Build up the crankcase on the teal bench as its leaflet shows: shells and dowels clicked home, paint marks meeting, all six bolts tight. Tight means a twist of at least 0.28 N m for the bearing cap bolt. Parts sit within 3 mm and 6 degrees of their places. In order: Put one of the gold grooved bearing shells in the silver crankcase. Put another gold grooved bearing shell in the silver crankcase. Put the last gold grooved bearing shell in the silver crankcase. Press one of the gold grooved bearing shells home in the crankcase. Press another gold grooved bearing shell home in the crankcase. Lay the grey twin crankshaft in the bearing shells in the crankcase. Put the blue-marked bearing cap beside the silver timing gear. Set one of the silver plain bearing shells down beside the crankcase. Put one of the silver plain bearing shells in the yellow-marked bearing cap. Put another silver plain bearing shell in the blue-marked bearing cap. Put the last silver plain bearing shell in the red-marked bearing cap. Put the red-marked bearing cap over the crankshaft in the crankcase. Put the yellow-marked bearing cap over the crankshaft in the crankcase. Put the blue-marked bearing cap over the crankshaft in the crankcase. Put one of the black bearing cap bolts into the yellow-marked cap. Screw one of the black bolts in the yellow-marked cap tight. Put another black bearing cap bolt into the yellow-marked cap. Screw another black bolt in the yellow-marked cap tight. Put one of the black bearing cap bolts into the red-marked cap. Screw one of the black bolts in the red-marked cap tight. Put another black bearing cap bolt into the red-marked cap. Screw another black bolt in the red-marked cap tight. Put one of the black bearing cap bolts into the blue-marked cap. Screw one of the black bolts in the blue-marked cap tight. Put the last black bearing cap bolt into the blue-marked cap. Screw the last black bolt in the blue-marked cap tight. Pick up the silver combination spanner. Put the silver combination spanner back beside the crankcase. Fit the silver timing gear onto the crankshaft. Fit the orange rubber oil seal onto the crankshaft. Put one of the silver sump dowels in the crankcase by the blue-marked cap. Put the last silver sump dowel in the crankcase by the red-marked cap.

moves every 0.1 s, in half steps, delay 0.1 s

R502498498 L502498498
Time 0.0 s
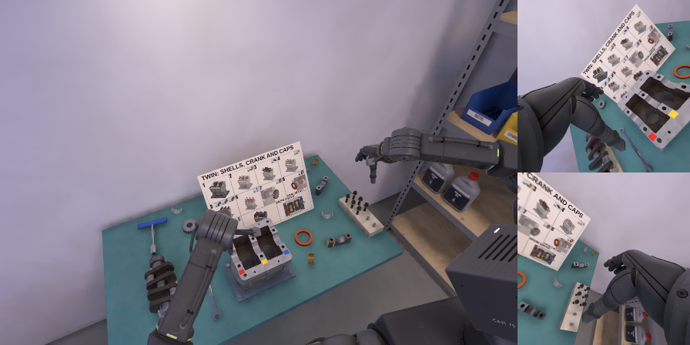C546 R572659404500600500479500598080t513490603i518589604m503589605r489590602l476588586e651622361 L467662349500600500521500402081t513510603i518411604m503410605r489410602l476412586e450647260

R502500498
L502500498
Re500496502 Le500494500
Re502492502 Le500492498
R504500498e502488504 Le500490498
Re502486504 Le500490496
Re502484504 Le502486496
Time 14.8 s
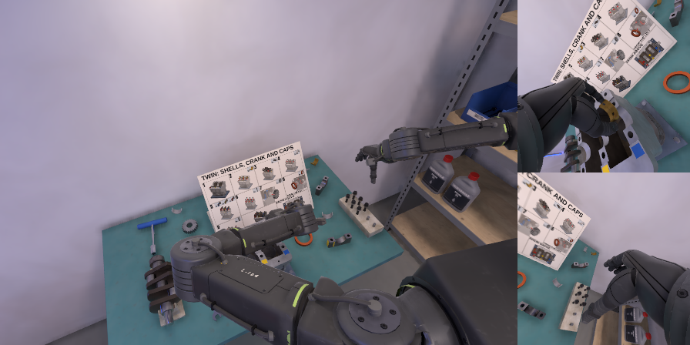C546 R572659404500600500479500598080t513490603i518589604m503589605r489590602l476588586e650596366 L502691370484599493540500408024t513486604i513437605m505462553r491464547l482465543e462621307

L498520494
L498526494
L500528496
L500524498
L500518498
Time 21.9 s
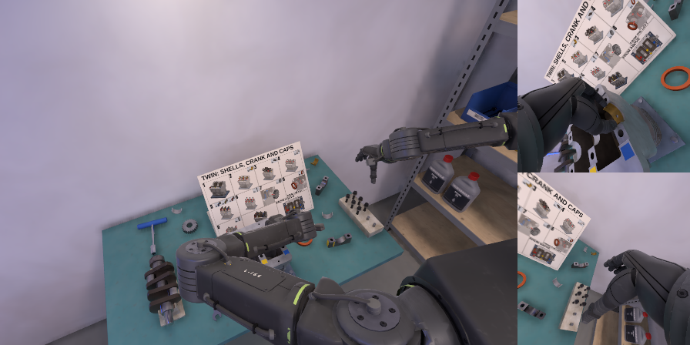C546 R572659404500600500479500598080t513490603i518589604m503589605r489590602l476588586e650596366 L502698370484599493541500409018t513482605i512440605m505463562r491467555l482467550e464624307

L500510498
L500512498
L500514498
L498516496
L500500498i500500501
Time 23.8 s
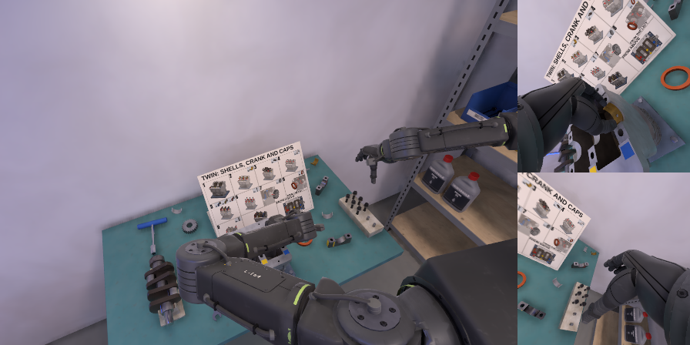C546 R572659404500600500479500598080t513490603i518589604m503589605r489590602l476588586e650596366 L502698369484599493541500409018t513481604i513439605m505463562r491467555l482467550e464624307

Li500501500
hold
Li500501500
hold
Lt500495500i500505500
hold
Lt500495500i500505500
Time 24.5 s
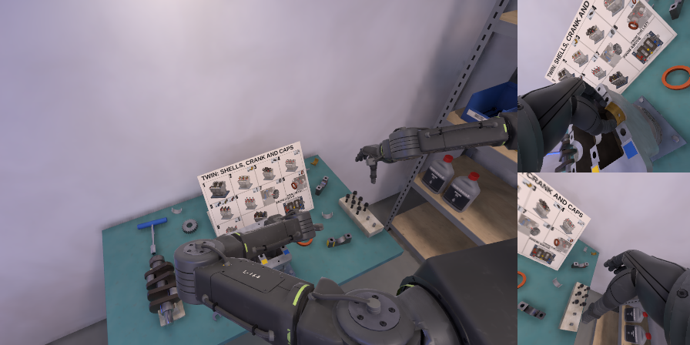C546 R572659404500600500479500598080t513490603i518589604m503589605r489590602l476588586e650596366 L501697369484599493541500409016t513481604i513440605m505463562r491467555l482467550e463624306

Lt500496500i500505500
Lt500496500i500505500
Lt500496500i500505500
Lt500496500i501506500
Lt500496500i501506500
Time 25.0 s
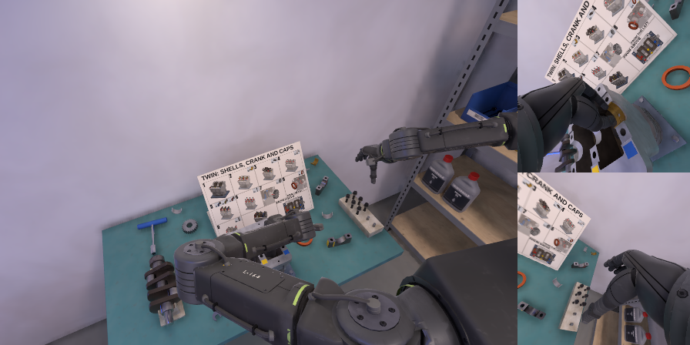C546 R572659404500600500479500598080t513490603i518589604m503589605r489590602l476588586e650596366 L501697369484599493541500409005t513473604i513448606m505463562r491467555l482467550e463624306

Lt500496500i501506500
Lt499496500i500506500
Lt499495500i500505499
Lt500495500
Lt500498499
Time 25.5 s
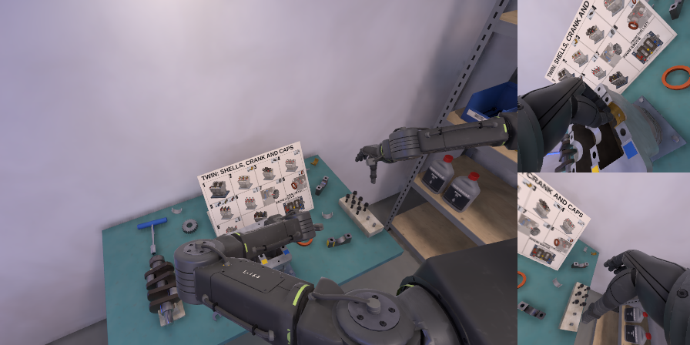C546 R572659404500600500479500598080t513490603i518589604m503589605r489590602l476588586e650596366 L501697369484599493541500409000t512468605i514456606m505463562r491467555l482467550e463624306

Lt501494498i501507498m500500499r500500499l501500499
Lt501492497i502509497m500500497r501500497l501500498
hold
Li501508497m500500497l500500498
Lm500500497r500500498l500500498
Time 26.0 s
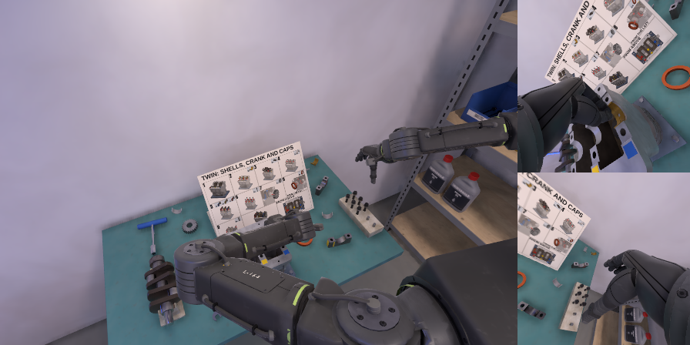C546 R572659404500600500479500598080t513490603i518589604m503589605r489590602l476588586e650596366 L501697369484599493541500409000t512466604i515458605m505463560r492467552l483467548e463624306

Lr500500498
L502502498m500500497r500500498l500500498
L502506498r500499498l500499498
L502508498m500500498
L500510498
L500510498r499499499l500499499
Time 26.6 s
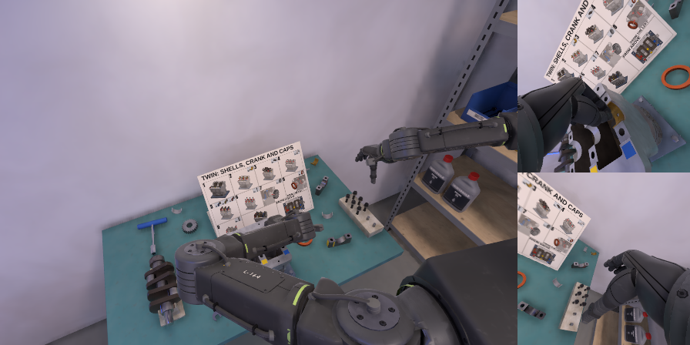C546 R572659404500600500479500598080t513490603i518589604m503589605r489590602l476588586e650596366 L501698369484599493541500409000t512466604i514458605m505463555r492466549l482466545e464624306

L500510498m500499499
L502510498
L502510498
L502510498
L502508498
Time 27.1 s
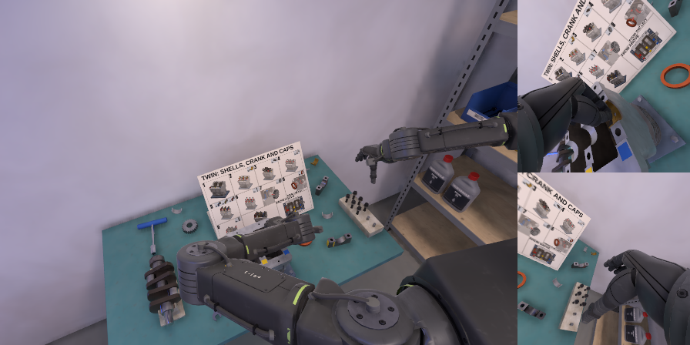C546 R572659404500600500479500598080t513490603i518589604m503589605r489590602l476588586e650596366 L501700369484599493541500409000t512466604i514458605m505462554r491465548l482465544e464625307

L502508498
L502508498
L502510498
L502510498
L502498498
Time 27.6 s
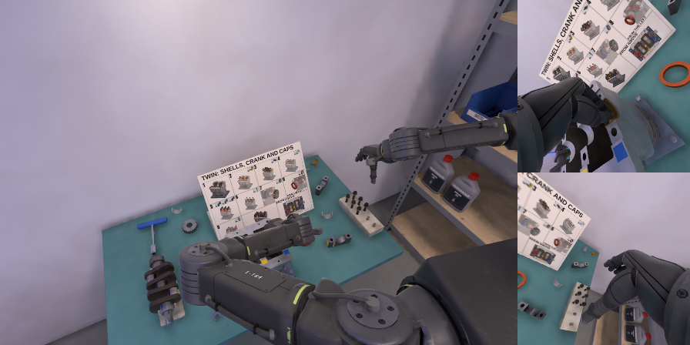C546 R572659404500600500479500598080t513490603i518589604m503589605r489590602l476588586e650596366 L501702369484599493541500409000t512466604i514458605m505462554r491465548l482465544e465626307

hold
hold
hold
hold
hold
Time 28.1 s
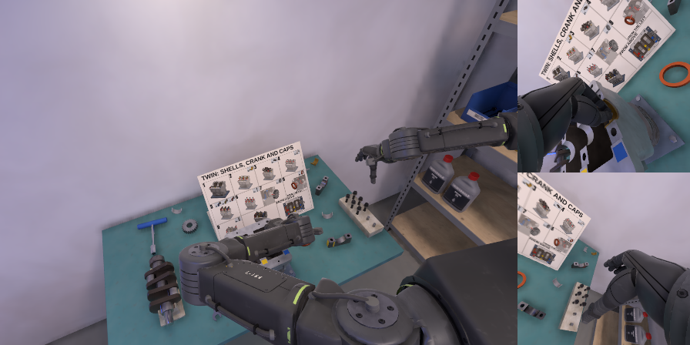C546 R572659404500600500479500598080t513490603i518589604m503589605r489590602l476588586e650596366 L501702369484599493541500409000t512466604i514458605m505462554r491465548l482465544e465626307

hold
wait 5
L500500498
L500502498
L500504498
L502506498
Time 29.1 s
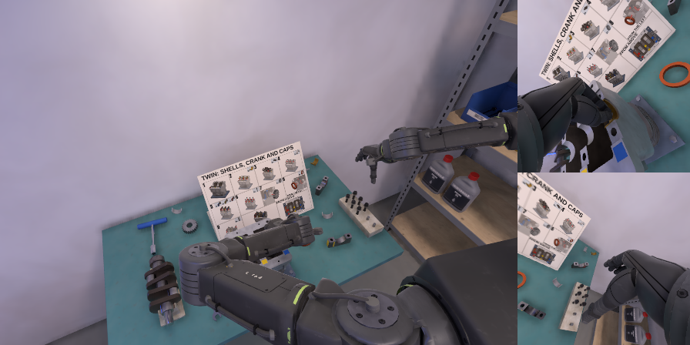C546 R572659404500600500479500598080t513490603i518589604m503589605r489590602l476588586e650596366 L501702369484599493541500409000t512466604i514458605m505462554r491465548l482465544e465626307

hold
L502504500
L502502500
L504502500
hold
L504502500
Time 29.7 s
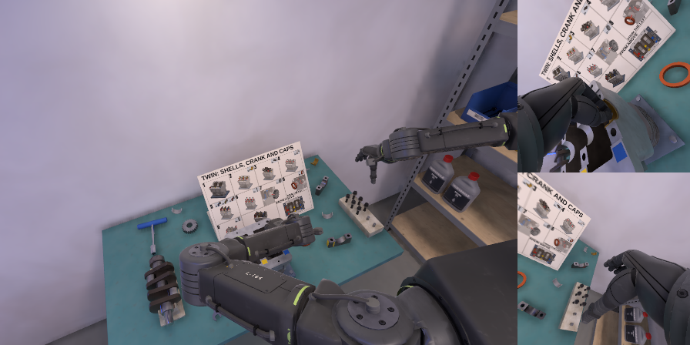C546 R572659404500600500479500598080t513490603i518589604m503589605r489590602l476588586e650596366 L501702369484599493541500409000t512466604i514458605m505462554r491465548l482465544e465626307

hold
hold
hold
hold
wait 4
R518496493500506500500 L500488498
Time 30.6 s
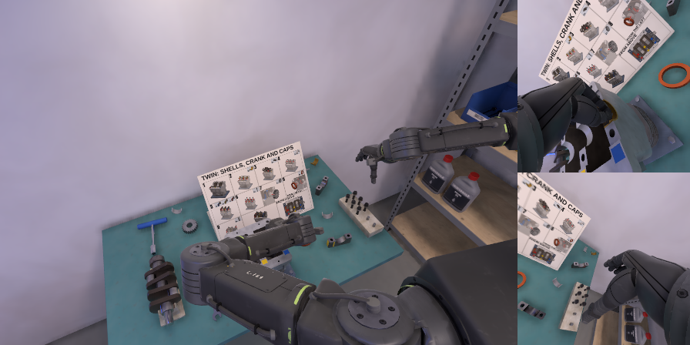C546 R572659404500600500479500598080t513490603i518589604m503589605r489590602l476588586e650596366 L502702370484599493541500409000t512466604i514458605m505462554r491465548l482465544e465627307

R538492489500512500500 L500468498
R567486482500522500500e544480485 L500442498
R589484477500530500500e553454478 L500420496500504500500
R605482473500536500500e557442472 L496410496500510502500
R611482473500538500500e559440466 L490406496500516504500
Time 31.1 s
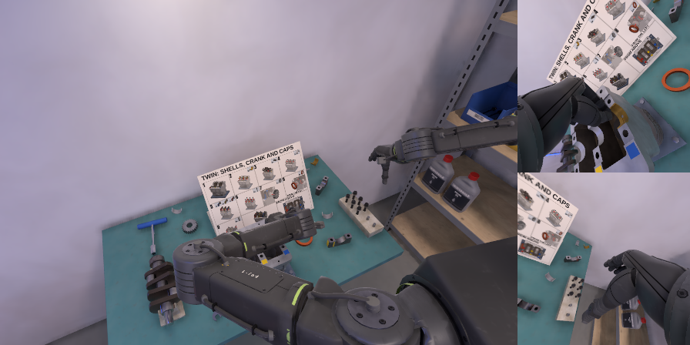C546 R583657401500600500492500600080t513490603i518589604m503589605r489590602l476588586e656593364 L501693370484599493540500408000t512466604i514458605m505462554r491465548l482465544e463623306

R611480473500538498500 L482408499500522504500
R611480475500538498500e563460458 L476410501498528506500
R611480475500538498500e563464454 L472414499498532506500
R613480475498538500500 L472416499498534506500
R613482473498538500500 L472418497498536506500
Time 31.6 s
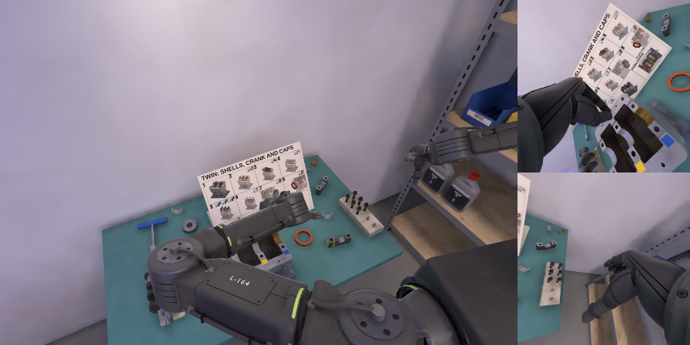C546 R603653397500600501516499599080t513490603i518589604m503589605r489590602l476588586e670583356 L498676370480598495525501403000t512466604i514458605m505462554r491465548l482465544e457613300

R611482473498538498500e570500444 L472420499498536506500e479452457
R601482475500534498500e558496446 L472428499500532506500
R587484477500530498500e545486453 L476436501500528506500
R567488482500524498500 L482450499500522504500
R550492487498518498500e521486473 L488462498500516502500
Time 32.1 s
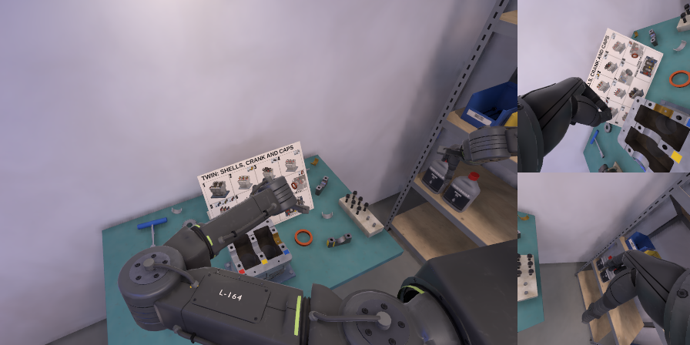C546 R626649392500600501542500591080t513490603i518589604m503589605r489590602l476588586e684582344 L492660370475597501500500400000t512466604i514458605m505462554r491465548l482465544e452604291

R530496491 L492478498
hold
hold
L500498498
hold
hold
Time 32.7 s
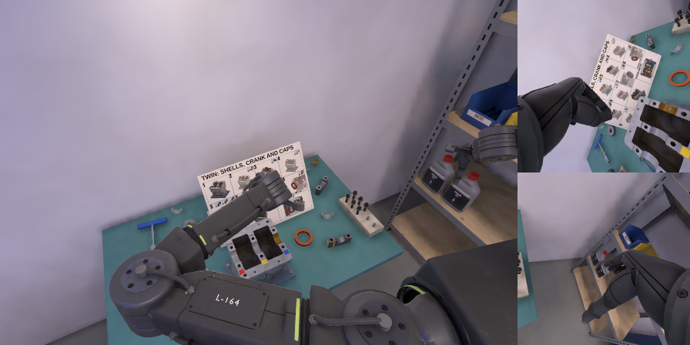C546 R631649391500600500547500588080t513490603i518589604m503589605r489590602l476588586e687581340 L490656370475597502494500400000t512466604i514458605m505462554r491465548l482465544e451602288

hold
hold
R502498496
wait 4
Ri499500500m500494500r500499500
Ri498500500m500472495r500483501l501493503
Ri496500500m501453477r501456489l503469505
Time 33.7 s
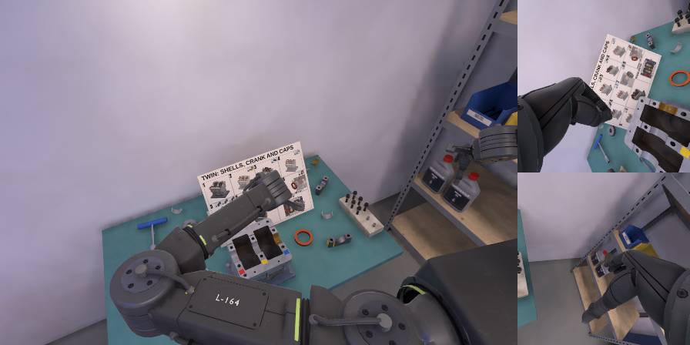C546 R631649390500600500547500588080t513490603i518589604m503588605r489590602l476588586e687581340 L490656370475597502494500400000t512466604i514458605m505462554r491465548l482465544e451602288

Ri496500500m502458464r502447464l506449488
Rm502477467r502465456l505455464
Rm501493482r501488469l505479461
Rl501497477
Rm500500495l500501493
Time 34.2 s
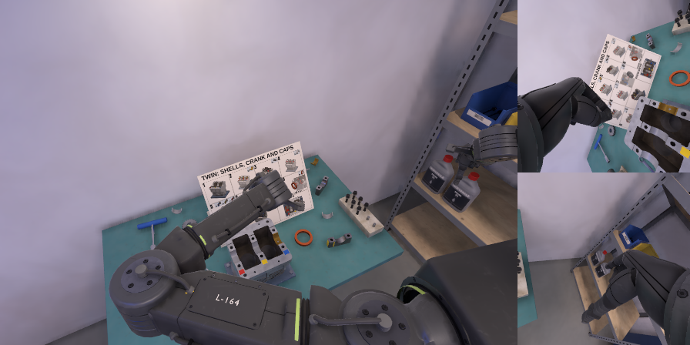C546 R631648390500600500547500588060t513489603i513588604m505537566r491533560l483532554e687581340 L490656370475597502494500400000t512466604i514458605m505462554r491465548l482465544e451602288

Rr500500498l500500498
B505503502
Rr500500498l500500499 B514509507
B523517512
Rr500500499 B532523516
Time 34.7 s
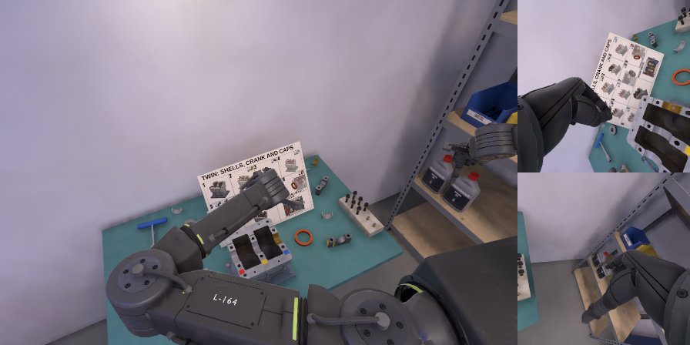C546 R628648393500600500546500589060t513489603i513588604m505537562r491533557l482533550e684581343 L487655371474597502496501400000t512466604i514458605m505462554r491465548l482465544e449602289

B540528520
Rr500501499 B545532523
B549536525
B552538526
B553538527
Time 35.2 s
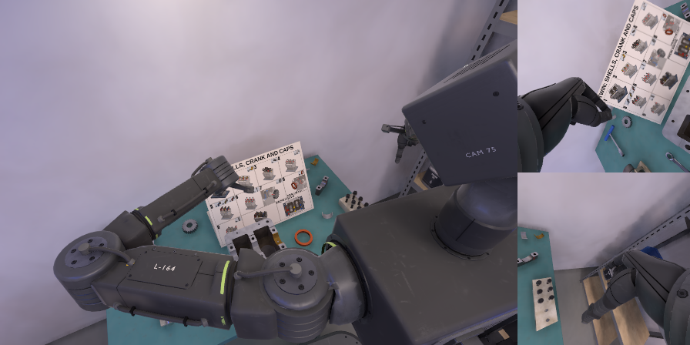C546 R594649417500600500538500592060t513489603i513588604m505537562r492534556l482533550e657581369 L455656383475597499504500400000t512466604i514458605m505462554r491465548l482465544e428602297

B551537526
B548534524
B543531522
B537526519
B529520515
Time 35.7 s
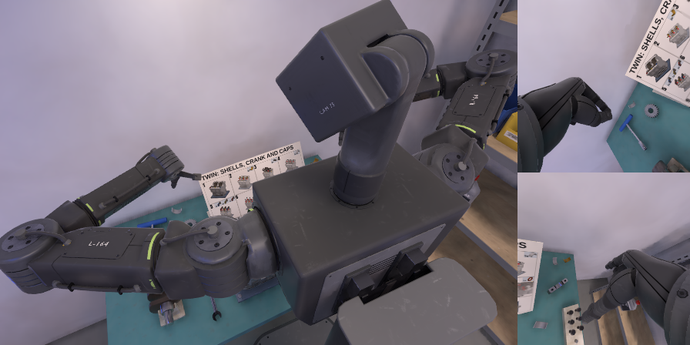C546 R559649437501600500530500595060t513489603i513588604m505537562r492534556l482533550e623581396 L423656391475597497512500401000t512466604i514458605m505462554r491465548l482465544e401602303

B520514510
B510507505
hold
hold
hold
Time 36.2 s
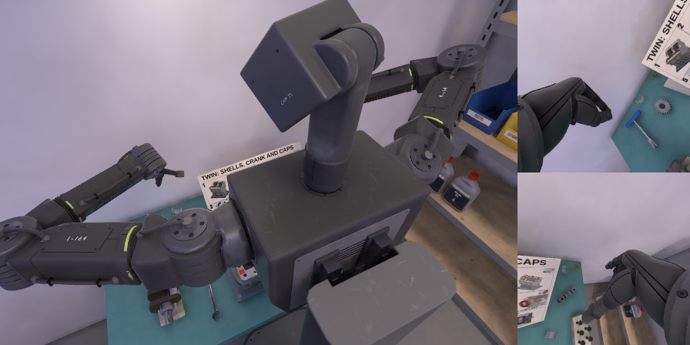C546 R545648443501600500527500596060t513489603i513588604m505537562r492534556l482533550e611581405 L411656393475597497515501401000t512466604i514458605m505462554r491465548l482465544e391602305

hold
hold
hold
hold
hold
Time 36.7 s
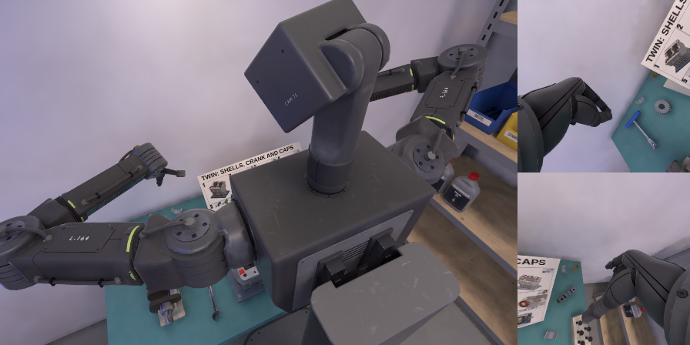C546 R545649443501600500527500596060t513489603i513588604m505537562r492534556l482533550e610581406 L411656394475597496515500401000t512466604i514458605m505462554r491465548l482465544e391602305

hold
hold
hold
hold
hold
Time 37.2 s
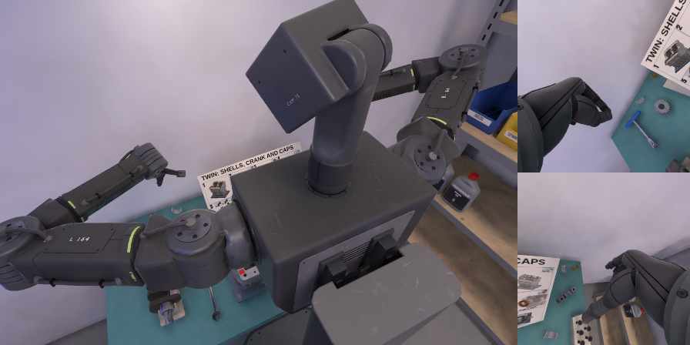C546 R546649443500600500527500596060t513489603i513588604m505537562r492534556l482533550e610581405 L412656393475597497515500401000t512466604i514458605m505462554r491465548l482465544e391602305

hold
hold
hold
hold
R500502498 L500502498
R500510498e498510502 L500510498e500512502
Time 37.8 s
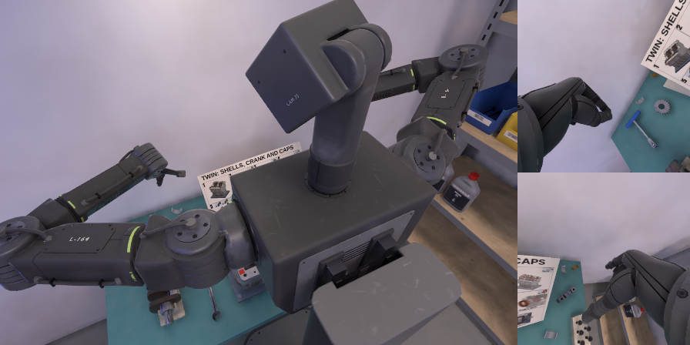C546 R546648443500600500527500596060t513489603i513588604m505537562r492534556l482533550e610581405 L412656393475597497515501401000t512466604i514458605m505462554r491465548l482465544e391602305

R502522498e498524500 L502522498e500524502
R502536498e500540500 L502536498e500540502
R502550498e498550502 L502550498e500550502
R502562498e496556504 L502562498e500556504
R502564498e496556504 L500564498e500558504
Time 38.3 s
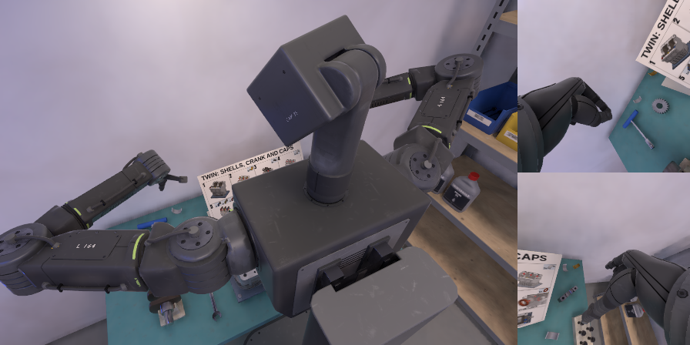C546 R546655443500600500527500596060t513489603i513588604m505537562r492534556l482533550e610586406 L412663393475597497515500401000t512466604i514458605m505462554r491465548l482465544e391608305

R500558498e496554502 L500556498e500556502
R500554498e498556502 L500554498e500556502
R500550498e498554502 L502552498e500554502
R502550498e498552502 L502550498e500552502
R502548498e498548500 L502546498e500548502
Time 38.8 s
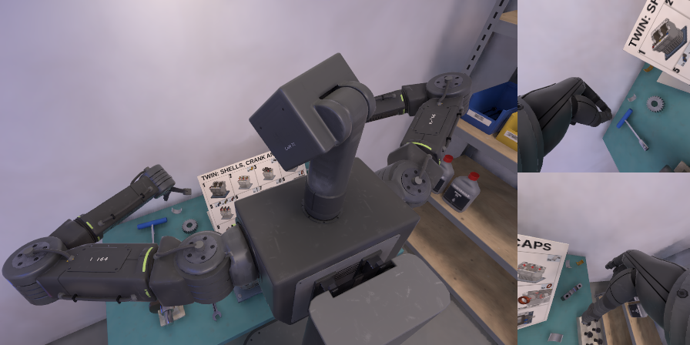C546 R546668443501600500527500596060t513489603i513588604m505537562r492534556l482533550e610598406 L412675393475597497515500401000t512466604i514458605m505462554r491465548l482465544e391619305

R502552498e498552502 L500552498e500552502
R500548498e498548500 L500548498e500550502
R500552498e498552502 L500552498e500554502
R500548498e498550500 L502548498e500552502
R502554498e498556500 L502554498e500556502
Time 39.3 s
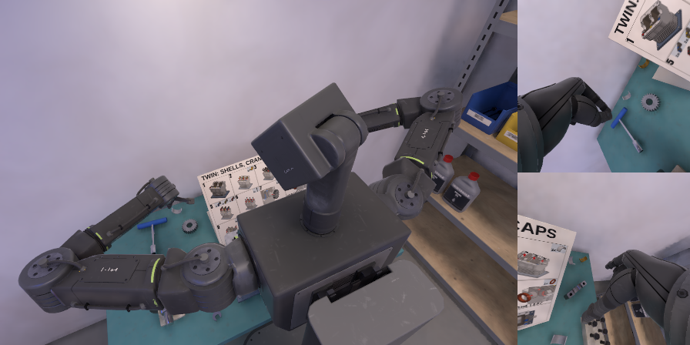C546 R546678443500600500527500596060t513489603i513588604m505537562r492534556l482533550e610608406 L412685393475597497515500401000t512466604i514458605m505462554r491465548l482465544e391630305

R502554498e500558500 L502556498e500558502
R502558498e498558502 L502556498e500558502
R500552498e498554502 L500552498e500554502
R500546498e500550500 L500546498e500552502
R500536498e500546498 L500536498e500546500
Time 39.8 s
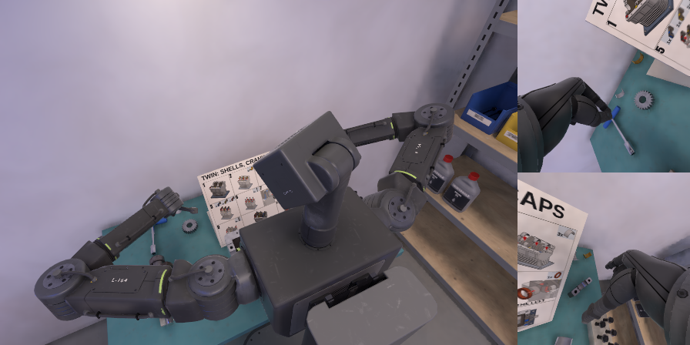C546 R546690443500600500527500596060t513489603i513588604m505537562r492534556l482533550e610620406 L412697393475597497515500401000t512466604i514458605m505462554r491465548l482465544e391641305

R502522498 L502522498
hold
hold
hold
hold
hold
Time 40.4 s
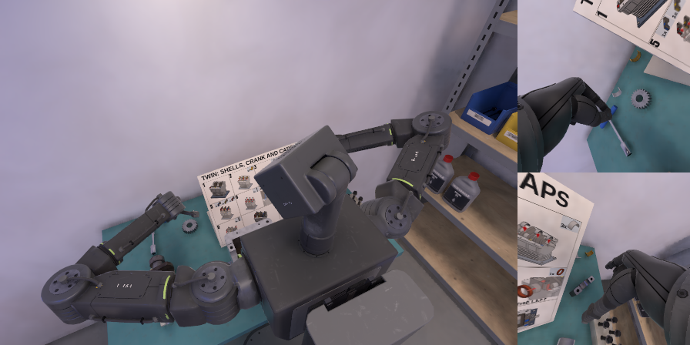C546 R546693443500600500527500596060t513489603i513588604m505537562r492534556l482533550e610625405 L412701393475597497515500401000t512466604i514458605m505462554r491465548l482465544e391647305

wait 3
R504504506500502502500t500503501i500497501 L500502504500506502500t501493498r500499500
R508508514502504504500t500508501i500492501 L498506510502514504500t501502500i500497501m500501502r500500501l500500501
R515514528504508506500t500511501i500490501 L497510520502526506500t501519501i499479502m500500505r500501504
R521516537504510510500t500506500i500497500 L495514526504534508500t501529500i498467500m500500505r501503504l500501504
R525518543504510510500t500504500 L495516532504540510500t500528499i499474499m500500505r500501505l500501503
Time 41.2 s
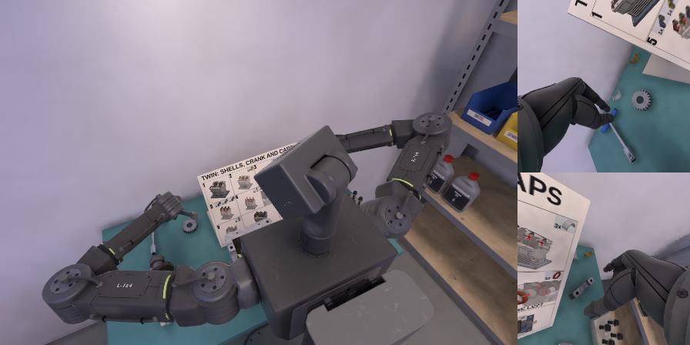C546 R547695445499600501529500596048t513497605i513579607m505537562r492534556l482533550e611626405 L411702395473596499509501400000t512471605i514453607m505463556r491465550l482465544e391647306

R525520545506512512500t500503500i500499499 L493516534504542512500t500517499i500483497m500500502
R525520547506512512500t500505500i500497500 L493516534504542512500m500501503r500499503l501501503
R523520547506512512500t500515500i500487501m500500498r500500498l500500498 L493516534506542512500t500502500l500500501
R523520547506512512500t500502500i500499500m500499500r500500499l500500499e508524498 L493516534506542510500l500500501
R525520547506512512500t500496500m500500501r500500501l500500501 L493516532506542510500l500500501
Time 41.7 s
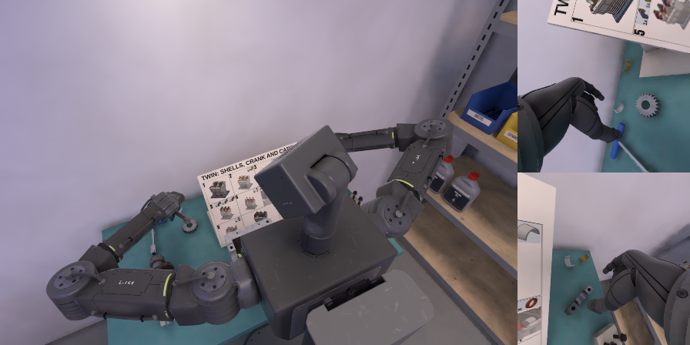C546 R552699456490599505538499593033t513509605i513572606m505537561r492534555l482533549e613630404 L410705403467594511476503403042t513498605i513424605m505464562r492466556l482467549e391648308

R525520547506512512500m500500501r500500501l500500501e506528500 L493516532504544510500
R525520547506512510500 L495518534504544510500
R523522545506512510500e498524504 L495518534504542510500
R521524545506512512500 L495518534504542510500
R519524545506510512500e496528504 L495516536506542510500e505496536
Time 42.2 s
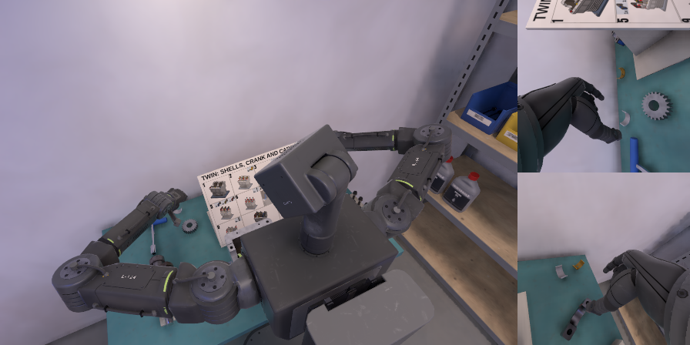C546 R556704467483598509546499589042t513502605i513576606m505537562r492534556l482533550e615635404 L408709411466591524448503415042t513498605i513424605m505464562r492466556l482467550e392648312

R515526546506510512500 L497518536506542510500
R513528544506510510500 L503518538506542510500
R509532544506510510500 L509520538506542510500
R503534542506510510500 L515522542506544510500
R497536540506508510500 L523524543506544508500
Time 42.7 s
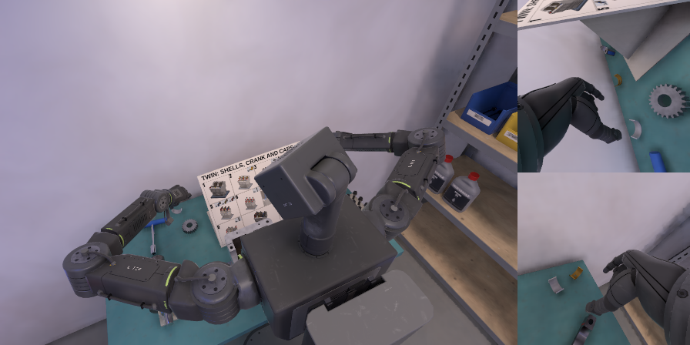C546 R559710477476596514552500585042t513502605i513576606m505537562r492534556l482533550e613639406 L409713420469587537424501435042t513498605i513424605m505464562r492466556l482467550e393649320

R495536540506508508500 L537528545506544506500
R493538538506508508500 L545530547506544504500
R493538538508508508500 L553532548508544502500
R493538538508508508500 L553534548508544502500
R491538538506506508500 L555534548508544502500e546548569
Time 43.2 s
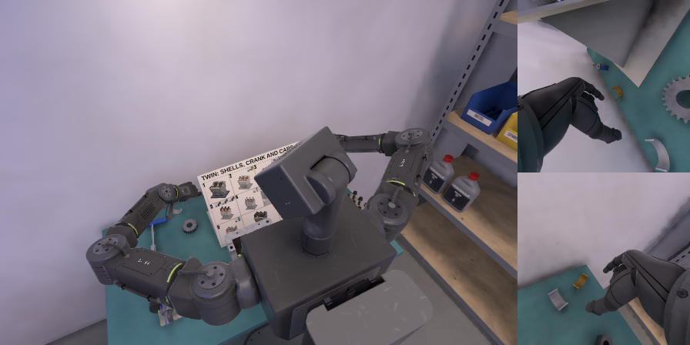C546 R557717485472594519556500583042t513502605i513576606m505537562r492534556l482533550e607643410 L416719429478585548409500458042t513498605i513424605m505464562r492466556l482467550e397658330

R491536538506506508500 L553534548506542502500
R493534534506506508500 L549530545506540502500
R495530530506506508500 L543528539506534502500
R495522522 L535520529504526502500
R496516514504504504500 L525512519504518502500
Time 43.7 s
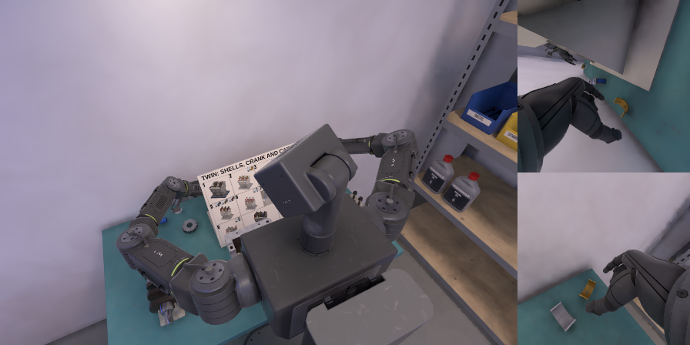C546 R556726493467591524560500580042t513502605i513576606m505537562r492534556l482533550e600647414 L427726441494583556401501489042t513498605i513424605m505464562r492466556l482467550e407667344

L516506510
L506502502502506500500
hold
L500498498
hold
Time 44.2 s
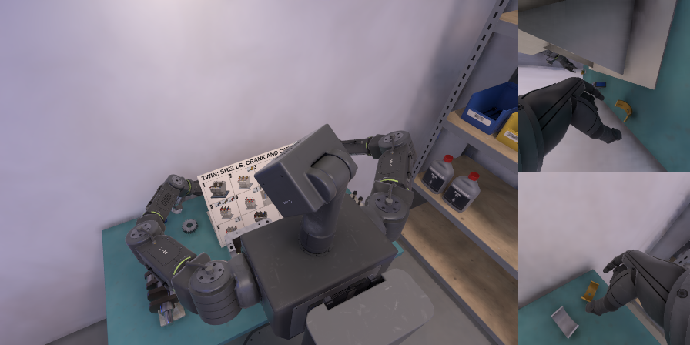C546 R555727495467591526561500579042t513502605i513576606m505537562r492534556l482533550e598649415 L430728443498582557400500496042t513498605i513424605m505464562r492466556l482467550e411669348

hold
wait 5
R498506502 L504506502500498502500
R494516504500502500500 L508514506
R490528508 L512528514
R486538508500504500500 L517536518500498500500
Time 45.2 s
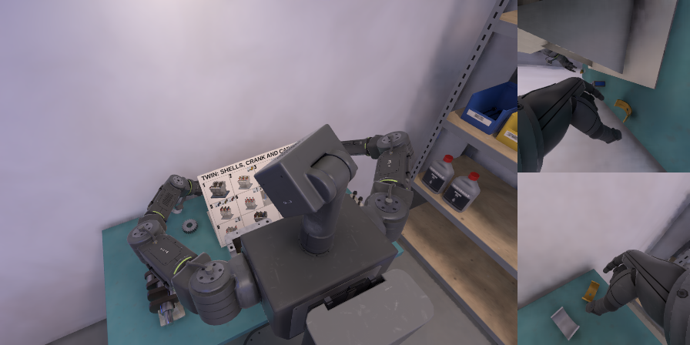C546 R555728495467591526562500579042t513502605i513576606m505537562r492534556l482533550e597650415 L430728443497582557400500495042t513498605i513424605m505464562r492466556l482467550e412669349

R490542506 L514540516
R494538504 L510538510
R498530500 L506530502
R498522498 L502522498
hold
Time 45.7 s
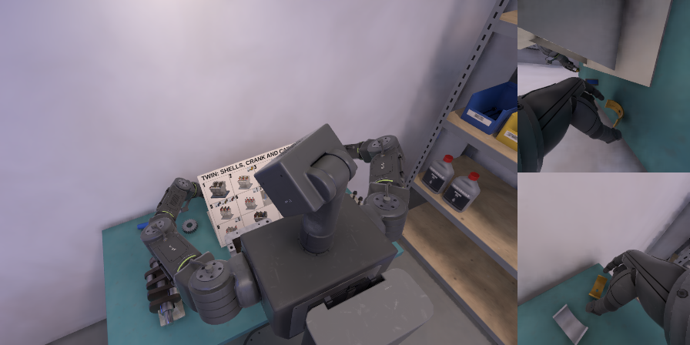C546 R553737497467591527563500578042t513502605i513576606m505537562r492534556l482533550e592655417 L433737447497582557400500494042t513498605i513424605m505464562r492466556l482467550e418674353

hold
L502500498
hold
hold
hold
hold
